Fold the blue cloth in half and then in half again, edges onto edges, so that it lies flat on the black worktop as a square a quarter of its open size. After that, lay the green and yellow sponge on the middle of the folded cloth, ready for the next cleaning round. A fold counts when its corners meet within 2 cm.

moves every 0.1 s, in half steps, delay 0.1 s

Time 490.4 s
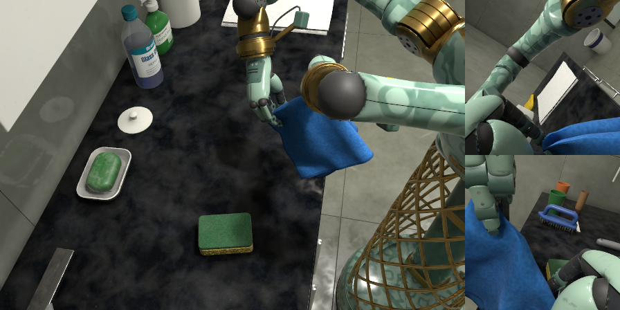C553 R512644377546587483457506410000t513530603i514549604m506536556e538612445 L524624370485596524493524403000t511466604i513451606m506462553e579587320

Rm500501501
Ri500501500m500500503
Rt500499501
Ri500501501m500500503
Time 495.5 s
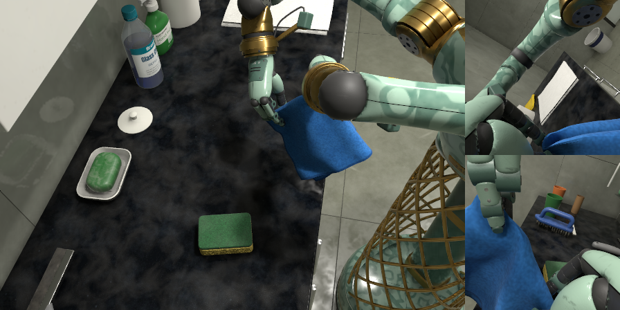C553 R512644377542589482456502410000t513530605i514546605m506538552e539614446 L524624370482595525492524403000t511466604i513451606m506462553e579586320

R489486523507490523500 L516510521503502523500e514480504
R488482525508486526500 L516512523503502523500e514482508
R489478526509486528500 L515514525503502523500e510490503
R490476524511486529500 L515514525505504524500e504496498
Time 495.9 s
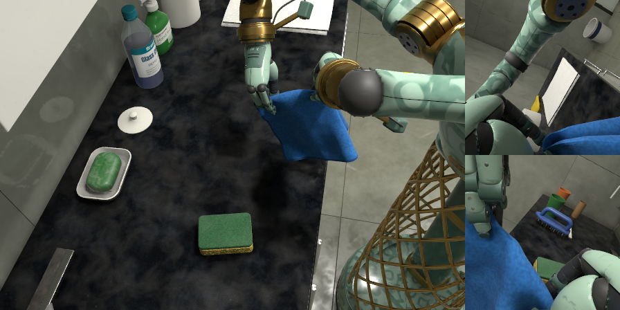C553 R508640383527596489464500407000t513530605i514546605m506538552e540615447 L526627375468591527487524404000t511466604i513451606m506462553e583582320

R491474523512486528500 L514514524505504524500
R494474518508486526500 L512514523504504521500
R498474515507486523500 L511512520503504518500
R500478512506490517500 L511508516504502514500
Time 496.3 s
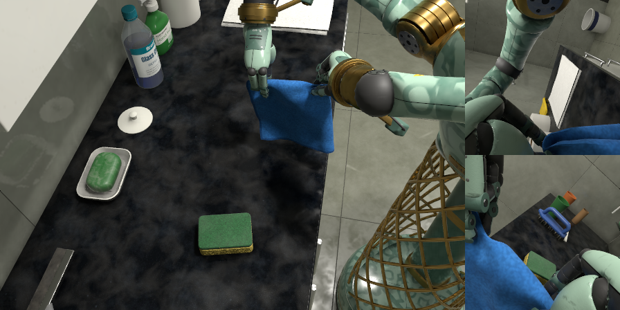C553 R505635388508600497474499404000t513530605i514546605m506538552e540614447 L527629381455584530480524405000t511466604i513451606m506462553e584580318

R502484508505494512500 L510506511502502508500
hold
hold
R503500499
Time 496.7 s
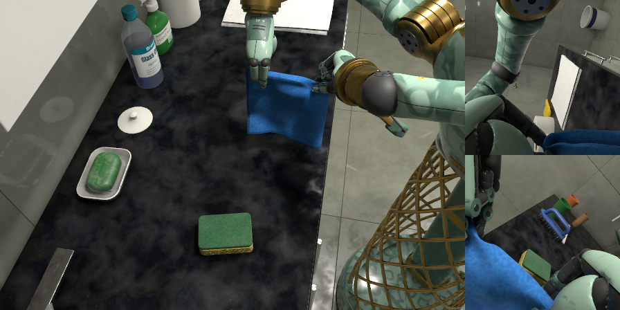C553 R505632389500600500478500403000t513530605i514546605m506538552e540613447 L528630383450581532477523405000t511466604i513451606m506462553e584581316

hold
R503500499499500502500
hold
hold
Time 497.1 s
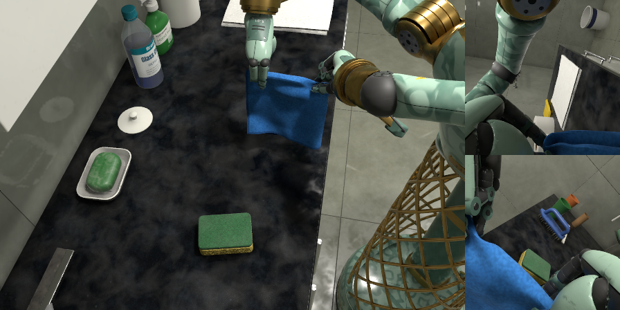C553 R504632389500600500478500403000t513530605i514546605m506538552e540613447 L528630383451581532477523405000t511466604i513451606m506462553e584581316

hold
hold
R509502517 L509504517505500499500i502510497
R515506537t500511497i501491497 L514508536513500498500
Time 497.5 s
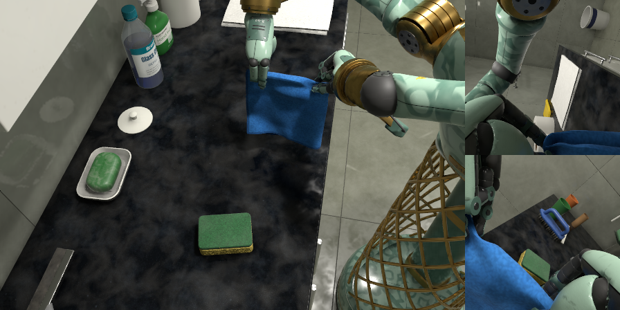C553 R505632390500600500478500403000t513530605i514546605m506538552e540613447 L528630383451581532478524406000t511466604i513451606m506462553e584581316

R520510556500502500500 L520514553515502497500
R523512567e521554512 L523516564519502495500t502491497
R525514572501502498500e529542514 L525516568522502494500i501509497
R525514572e530536513 L526516566524502495500
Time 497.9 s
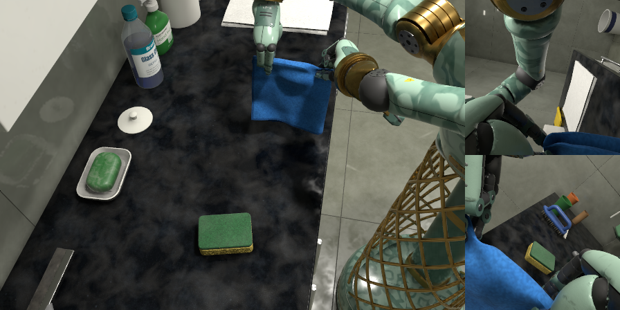C553 R508635402500600499476499403000t513531605i513547606m506538552e544625450 L531633396454578543478536410000t511466604i514450606m506462553e579587317

R523512564503502499500e528526512 L523514560521502496500
R518512548e526516511 L518512545515502497500
R509518517503502499500e518506508 L511520513
R500526484504502500500e510498506 L501530482500500500500
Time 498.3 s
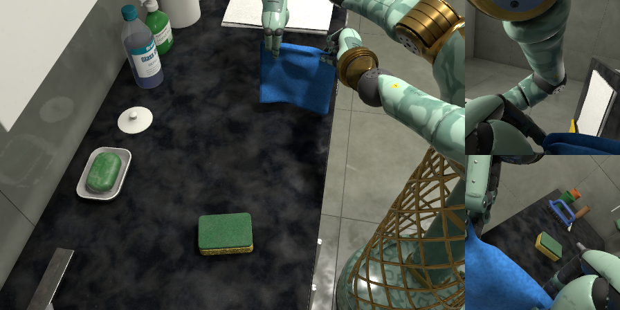C553 R512638415500600500475500403000t513531605i513547606m506538552e550631452 L535636408456573553478548415000t511466604i514450606m506462553e573598319

R494532459505500499500e501490503 L494534459495500501500
R489530447505500499500 L489532447492500502500
R486526441505500499500 L488526437489500503500
R486520436504500500500 L487522432487500502500
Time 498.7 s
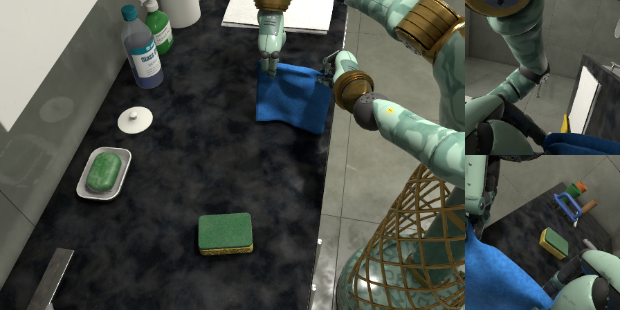C553 R509645406501600504475504403000t513531605i513547606m506538552e550630453 L532643399455574550477545414000t511466604i514450606m506462553e572602315

R487516432504500500500 L486518429486500504500
R485516431505500499500 L486518429486500504500
R485518431505500499500 L486522429486500504500e511482490
R484522433504500500500 L485526431488500505500e507488492
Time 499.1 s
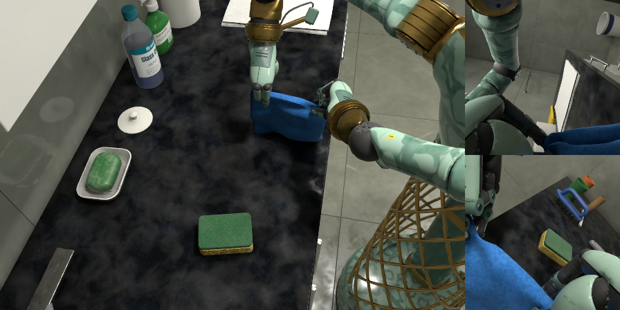C553 R505649392502600509475509404000t513531605i513547606m506538552e543621450 L528648384454578543476536410000t511466604i514450606m506462553e575598309

R486528434503500499500 L486530434489500503500e503498495
R486534434503500499500 L486536436487500502500e499504497
R486536436504502500500 L489540440487500502500e498510496
R486538441504502500500 L489542443489500503500e494518494
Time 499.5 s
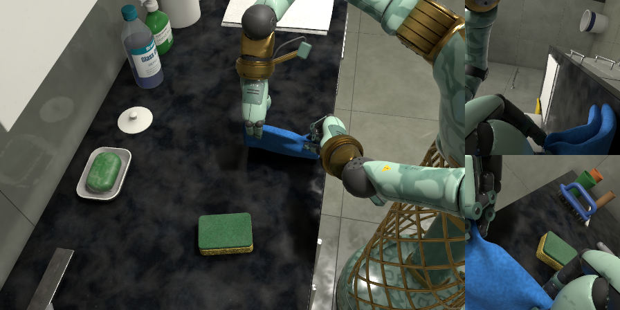C553 R502656377503599513475513404000t513531605i513547606m506538552e535611442 L524655369452580536475527407000t511466604i514451606m506462553e576597306

R488540445503500499500 L491542448491498504500e493520496
R490542450503500499500 L492544454492498502500e492520502
R493542461 L494546462492500502500
R495542469502500501500 L497544470
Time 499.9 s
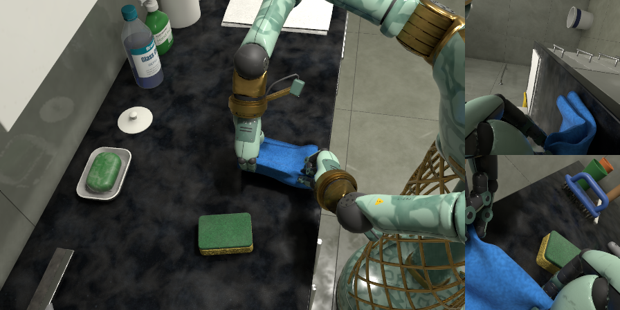C553 R499665366504599516475517405000t513531605i513547606m506538552e527607430 L521665358450581531475521405000t511466604i514451606m506462553e576600304

R497536477 L499540478495500501500
R498530483 L501534482
R502516489500500500500 L503518490
hold
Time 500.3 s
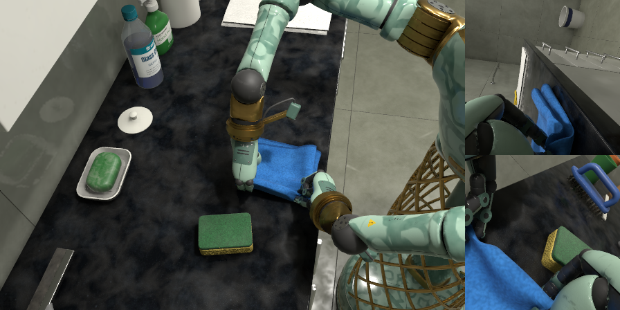C553 R497673361504598517475517405000t513531605i513547606m506538552e524608423 L520673353450582529475518405000t511466604i514451606m506462553e574606303

R504498500
hold
hold
hold
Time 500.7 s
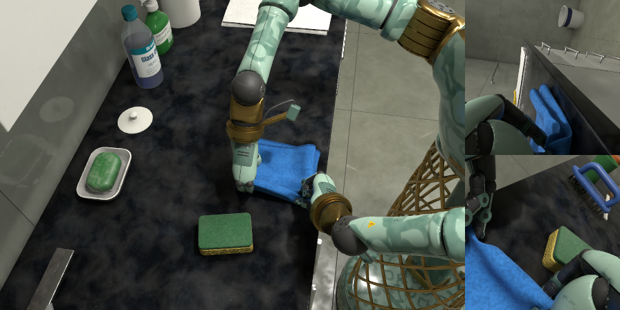C553 R497673361504598517475517405000t513531605i513547606m506538552e523608423 L520673353450582529475518405000t511466604i514451606m506462553e574606303

L503500499
R502498497
hold
R504500500
hold
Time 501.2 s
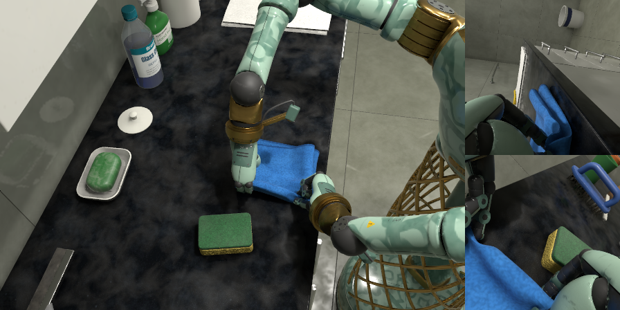C553 R497673361505598517475517405000t513531605i513547606m506538552e523608422 L520673353450582529475518405000t511466604i514451606m506462553e574607304

hold
hold
Rt501508497i501493497m500500501
Rt500498499i500503499m500499504
Rt500486500i499515500m500499507
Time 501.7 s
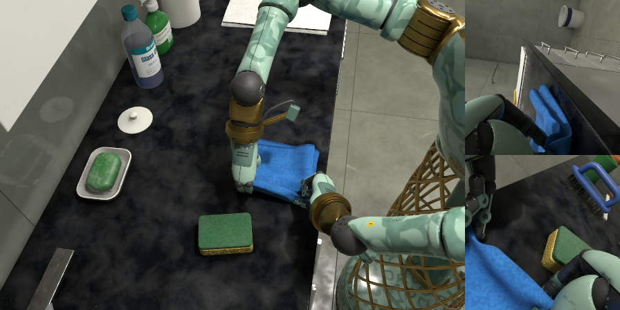C553 R497673361504598517475517405000t513531605i513547605m506538553e523608422 L520673353450582529475518405000t511466604i514451606m506462553e574606304

Rt500483500i499518500m499499507
Rt500485500i499516500
Ri500507500m500499503
Rt500497500m500500502
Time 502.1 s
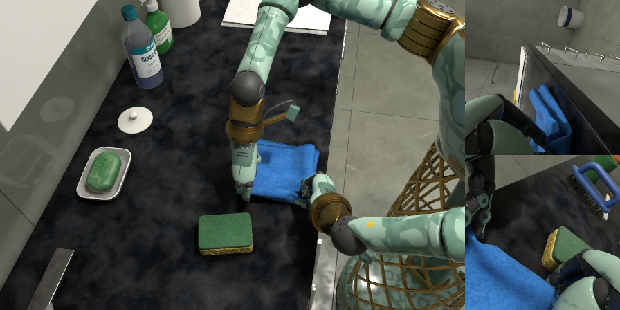C553 R497673361504598517475517405024t513515605i512565605m505537560e523608422 L520673353450582529475518405000t511466604i514451606m506462553e574606304

Rt500499500
hold
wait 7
R500490500
R494474499
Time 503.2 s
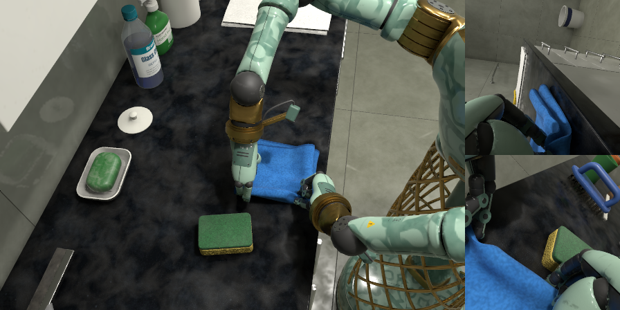C553 R497672361505598517475517405026t512513605i513566606m505537562e523608422 L520673353450582529475518405000t511466604i514451606m506462553e574606304

R489462498
R488460500
R487460502499496502500
R484460507495490504500
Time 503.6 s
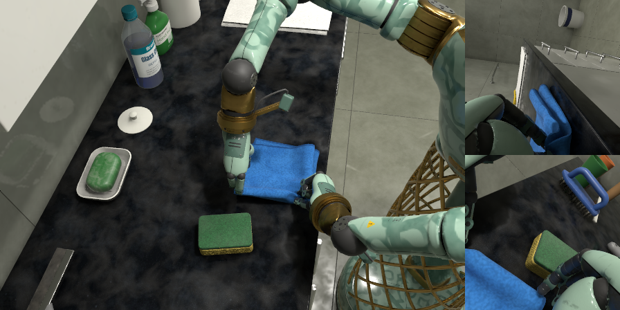C553 R494665361504599517476517405026t512513605i513566606m505537562e524606422 L520673353450582529475518405000t511466604i514451606m506462553e574606304

R484468516491482507500
R487480522488476509500 L504498500
R488488525486470512500
R488492528486468512500
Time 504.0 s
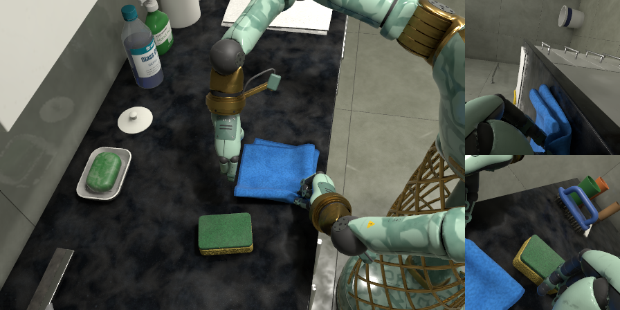C553 R489659364497600509489509401026t512513605i513566606m505537562e525606425 L520673353450582529475518405000t511466604i514451606m506462553e574606304

R488492528486468512500
R488492528486468512500
R489494526486468512500
R490494524486468512500
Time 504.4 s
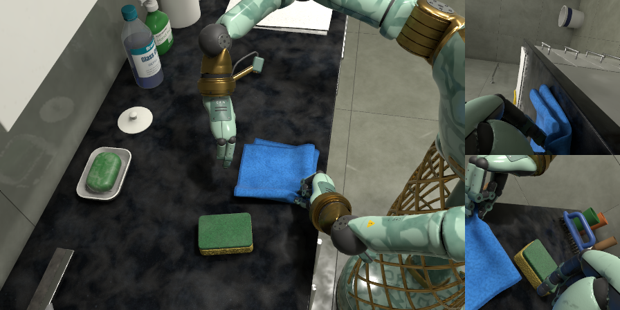C553 R485657370487599496513498401026t512513605i513566606m505537562e526610430 L520673353450582529475518405000t511466604i514451606m506462553e574606303

R492496521487468511500
R494500518487466511500
R499504513487466511500
R502508508487466511500
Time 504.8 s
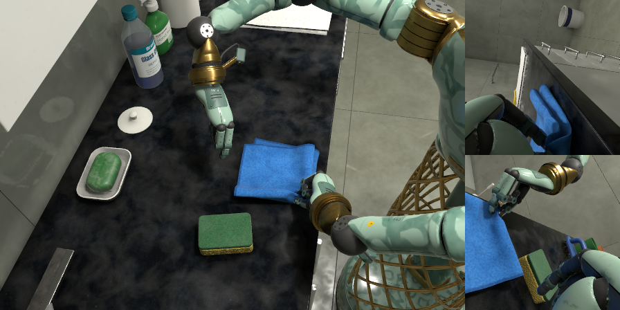C553 R483657374482597481538489408026t512513605i513566606m505537562e526613431 L520673353450582529475518405000t511466604i514451606m506462553e574606303

R505510507488466509500
R506510506488466509500
R506510506488466509500
R504510505488466509500
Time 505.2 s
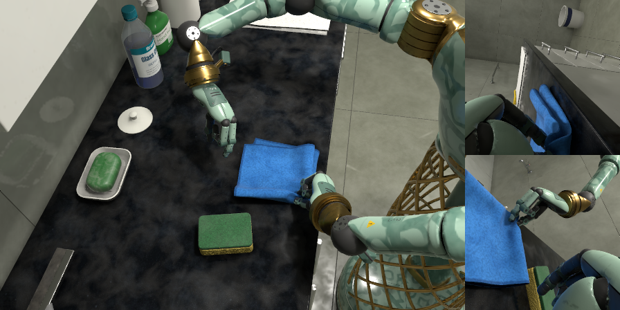C553 R483659375483593467561484422026t512513605i513566606m505537562e524616427 L520673353450582529475518405000t511466604i514451606m506462553e574606303

R504510505489466510500
R506510506489466510500
R506510506489468510500
R507508504490472508500
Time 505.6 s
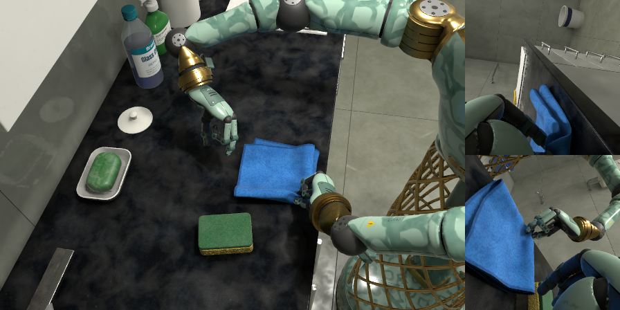C553 R482661376487588455579482442026t512513605i513566606m505537562e521619419 L520673353450582528475518405000t511466604i514451606m506462553e574606303

R512504503493482505500e489528420
Re496516456
R514498499
hold
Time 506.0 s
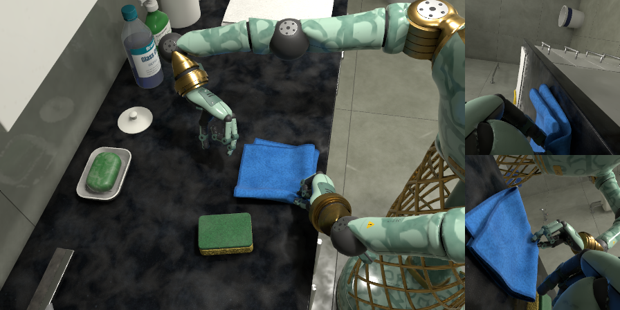C553 R482662376490586449586482452026t512513605i513566606m505537562e519623405 L520673353450582529475518405000t511466604i514451606m506462553e574606303

hold
hold
hold
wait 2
Rt513506500i500508500m500500505
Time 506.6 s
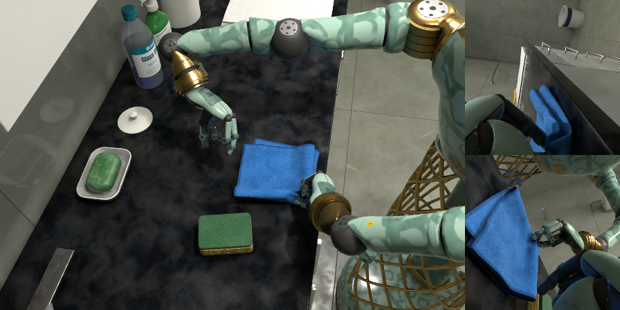C553 R482662377490586450586482452026t512513605i513566606m505537562e519623405 L520673353450582529475518405000t511466604i514451606m506462553e574606303

Rt535524494i503529495m499509527
Rt544543481i505541486m498545543
Rt531555467i507538482m498582524
Rt504554462i507526483m500582496
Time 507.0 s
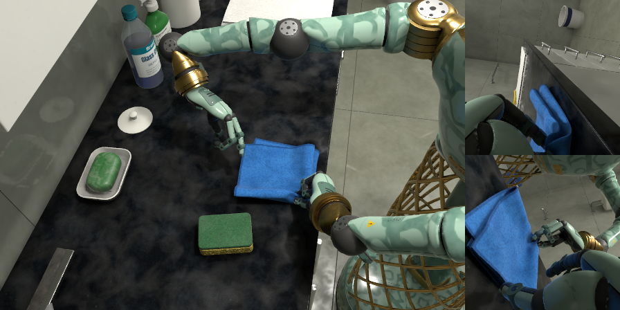C553 R482662377490586450586482452025t554541595i516599598m503559601e519623405 L520673353450582529475518405000t511466604i514451606m506462553e574606303

Rt490537473i505515488
Rt491516488i503504496m501511493
Rt496501500i498491508m500496503
Rt496489509i493467521m499463516
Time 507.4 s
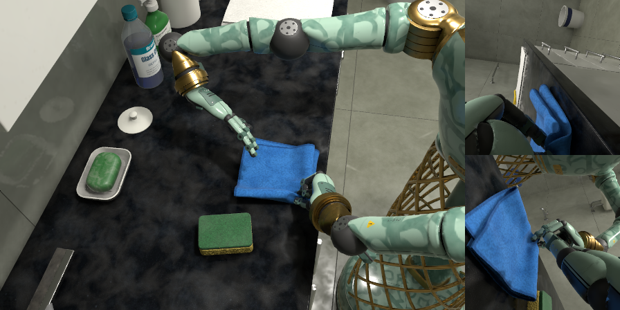C553 R482662377490586450586482452023t552585563i522617585m504623591e519623405 L520673353450582529475518405000t511466604i514451606m506462553e574606303

Rt489477511i492442521m500427500
Rt479467507i496434510m502423470
Rt473464497i499456501m502451461
Rt480474494
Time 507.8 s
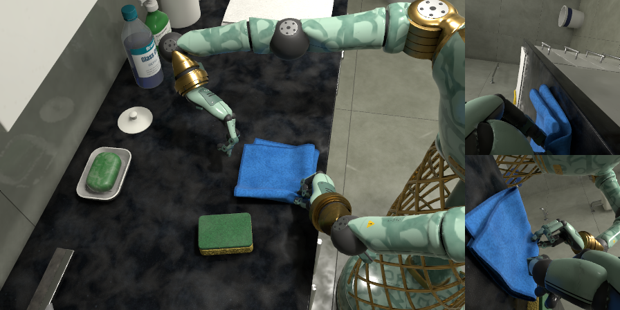C553 R482662377490586450586482452000t536559574i514554608m504543583e519623405 L520673353450582529475518405000t511466604i514451606m506462553e574606303

Rt488486495
Rt494493498i500498500m500499495
Rt496497499i500496499m500500495
Rt498498499 Le498512499
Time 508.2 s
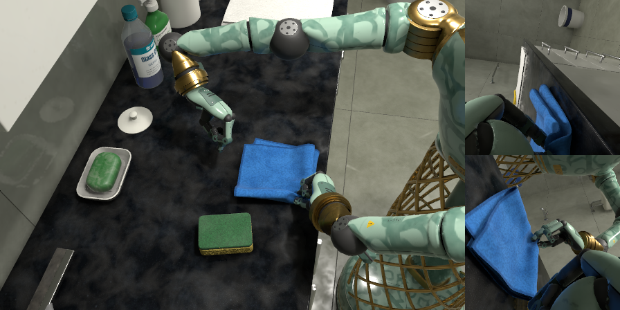C553 R482662377490586450586482452000t519539569i514544606m505536565e519623405 L520673353450582529475518405000t511466604i514451606m506462553e574606303

Le501518491
Le500524488
R514498499e500500507 L504494500e504520489
R514494504e502494529 L505478503499498497500e501500494
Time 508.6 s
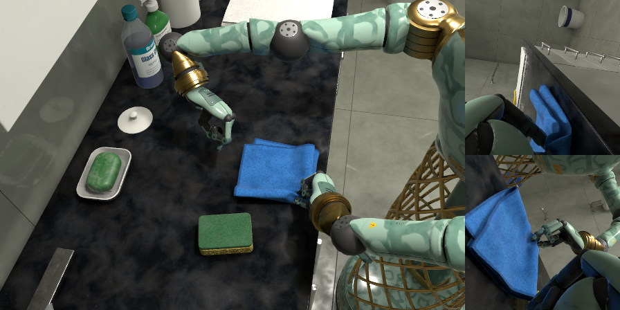C553 R482662377490586450586482452000t518538568i514540605m505537562e519623404 L520673353450582529475518405000t511466604i514451606m506462553e575608301

R515490506500502500500e506490538 L508462507500498496500
R514488508500504500500 L507452509501498494500
R514488508498504499500 L507450509501498494500
R513488505498504499500 L507450509501498494500
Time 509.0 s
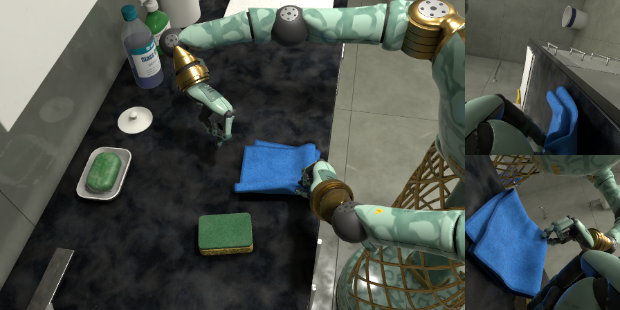C553 R482661378489586450585482450000t518538568i514540605m505537562e519621412 L520664355453584528477519405000t511466604i514451606m506462553e576604300

R514490504500504500500 L506450510502498492500
R513490505 L506450513502496492500
R510490506500504500500 L508450514502496492500
R510490506 L509450517501498491500
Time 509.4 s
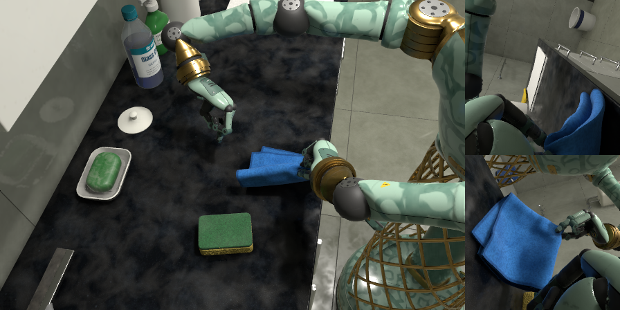C553 R482659380488586450584481448000t518538568i514540605m505537562e520620416 L521654357457586528481521404000t511466604i514451606m506462553e578596304

R513490505498504499500 L509452517502498489500
R512488507 L507452516502496489500
R510488506500502500500 L507452516500496488500e502484524
R509490505500504500500 L507452516499496490500e500488523
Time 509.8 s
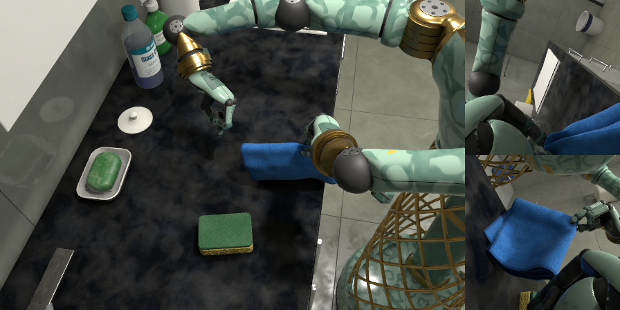C553 R483656381488585449582480446000t518538568i514540605m505537562e521618419 L522643361464589527485523404000t511466604i514451606m506462553e580589309

R510490503 L507454516500496488500
R510490506500504500500 L508456514501496487500
R510490506 L506456513501496487500
R510488506498504499500 L506458513499496486500
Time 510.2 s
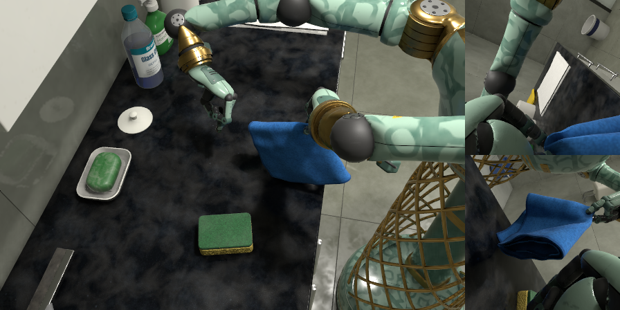C553 R483655383486585450580480444000t518538568i514540605m505537562e522617422 L523633364472592526490524403000t511466604i514451606m506462553e581585314

R510490506 L506460510499496486500
R509490505500502500500 L507464509499496486500
R510492503500502500500 L506472506499496490500
L507486504500498496500e490514506
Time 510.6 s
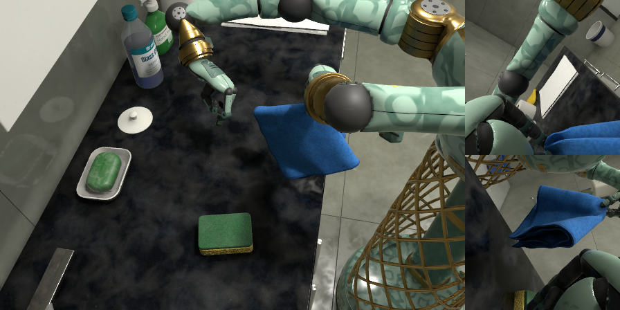C553 R483652384486585449579479443000t518538568i514540605m505537562e522617423 L523625367481595524495523403000t511466604i514451606m506462553e581584320

hold
R508498498
hold
L505500499
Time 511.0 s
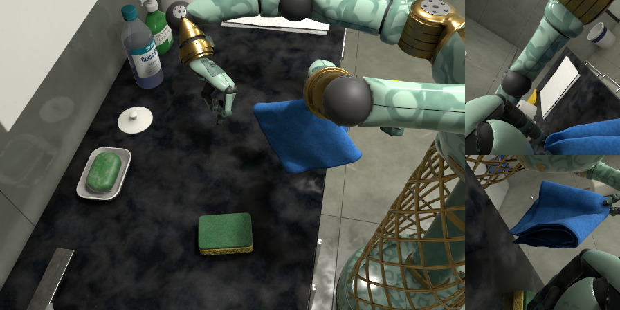C553 R483652384486585449579479443000t518538568i514540605m505537562e523617424 L523624367482595524496524403000t511466604i514451606m506462553e580585320

hold
hold
hold
hold
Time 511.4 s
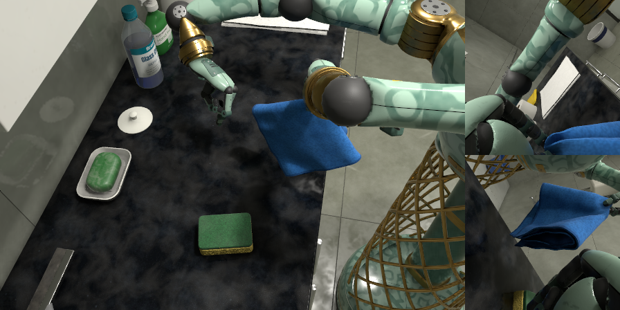C553 R483652384486585449579479443000t518538568i514540605m505537562e523616424 L523624367482595524496523403000t511466604i514451606m506462553e580585320

hold
hold
hold
hold
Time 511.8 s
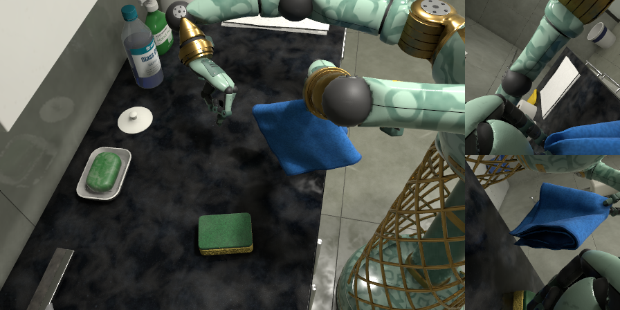C553 R483652384486585449579479443000t518538568i514540605m505537562e523617424 L523624367482595524496524403000t511466604i514451606m506462553e580585320

hold
L508502498
hold
hold
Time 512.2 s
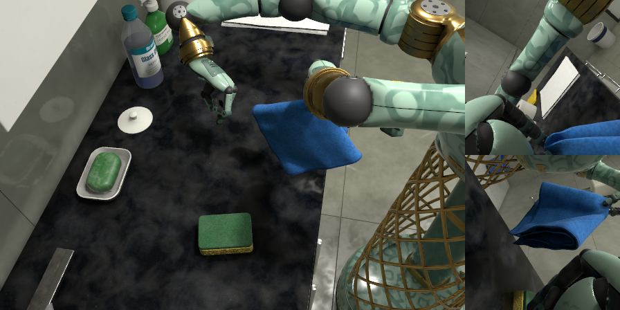C553 R483652384486585449579479443000t518538568i514540605m505537562e523617424 L523624367482595524496524403000t511466604i514451606m506462553e581584320

hold
hold
hold
hold
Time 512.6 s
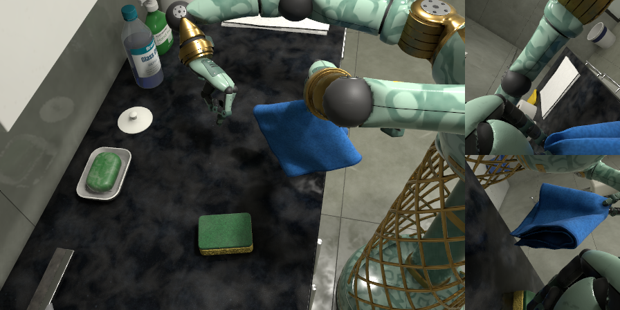C553 R483652384486585449579479443000t518538568i514540605m505537562e523617424 L523624367482595524496524403000t511466604i514451606m506462553e581584320

hold
hold
hold
R510498499504506498500
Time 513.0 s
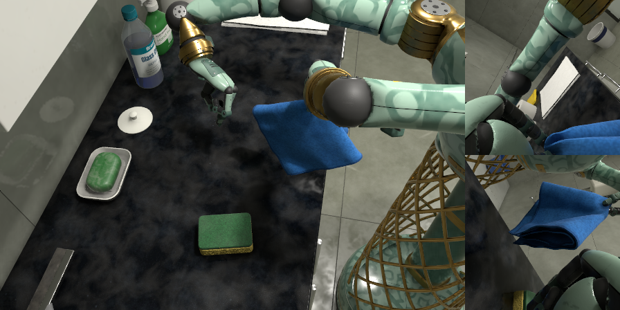C553 R483652384486585449579479443000t518538568i514540605m505537562e523617424 L523624367482595524496524403000t511466604i514451606m506462553e581584320

R511496497506510497500
R513494498510516494500
R513492498514522492500 L507500500
R513490498516528489500
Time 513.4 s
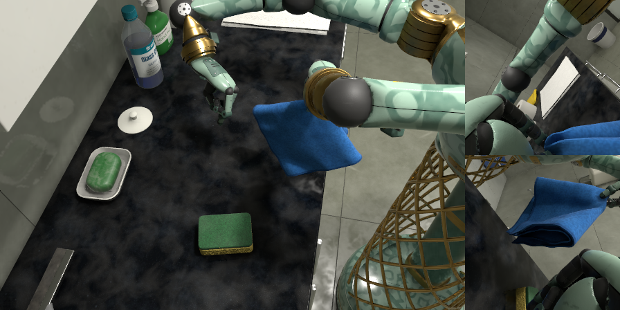C553 R484652385485588456573480434000t518538568i514540605m505537562e524615427 L523624367482595524496524403000t511466604i514451606m506462553e581584320

R513490498518530490500
R511490497518530490500
R511490497519530488500
R511490497519530488500
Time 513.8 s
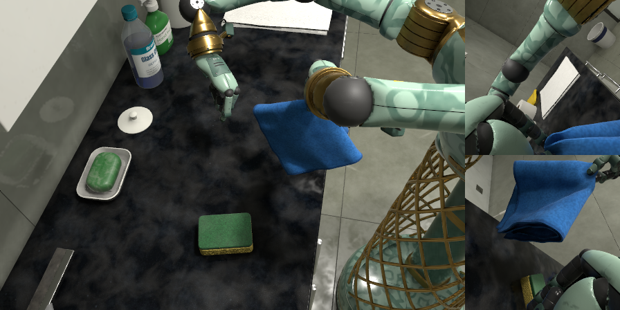C553 R485650385484595472554485418000t518538568i514540605m505537562e528613433 L523624367482595524496524403000t511466604i514451606m506462553e581584320

R511490497519530488500
R510490499518532490500
R510492499518532490500
R511492497519530488500
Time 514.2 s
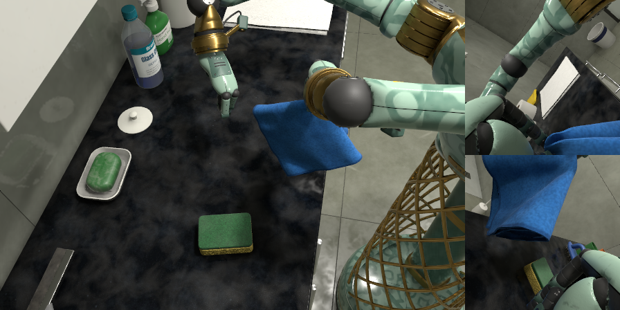C553 R486648385488599489533493406000t518538568i514540605m505537562e530611435 L523624367482595524496524403000t511466604i514451606m506462553e581584320

R511490497519530488500
R508490498515530486500
R507490500512530484500
R506490501507530481500
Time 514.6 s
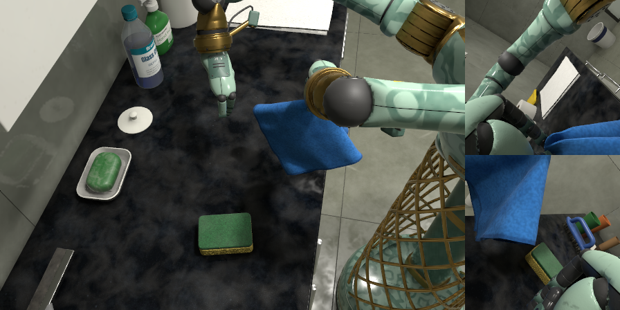C553 R488646385497600503510503401000t518538568i514540605m505537562e530609435 L523624367482595524496524403000t511466604i514451606m506462553e581584320

R505490503500528477500
R506492506492524474500
R505492507486522476500
R502492508485522475500
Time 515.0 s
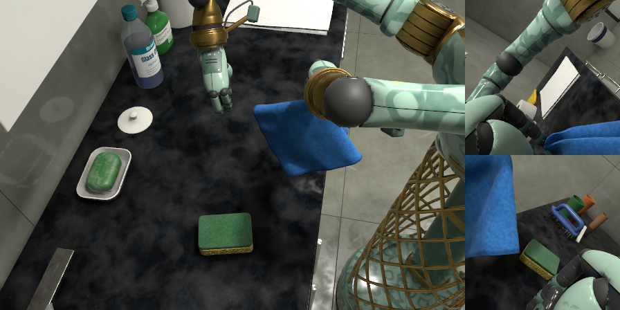C553 R488644386515599500491501400000t518538568i514540605m505537562e529608434 L523624367482595524496524403000t511466604i514451606m506462553e581584320

R503492506483522474500
R503492506483522474500
R505492507483520474500
R506492506483520474500
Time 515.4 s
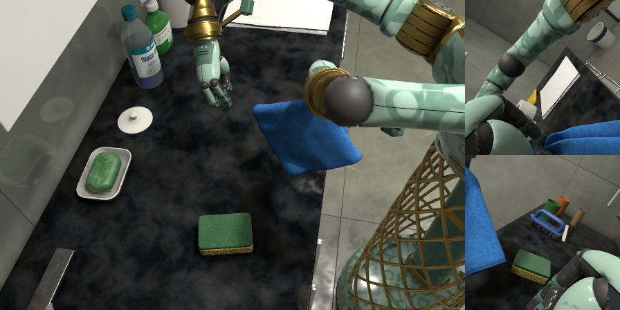C553 R488643387533593484474493404000t518538568i514540605m505537562e529610435 L523624367482595524496524403000t511466604i514451606m506462553e581584320

R506494506485522475500
R505494507485522475500
R505494507483520474500
R506492506483520474500
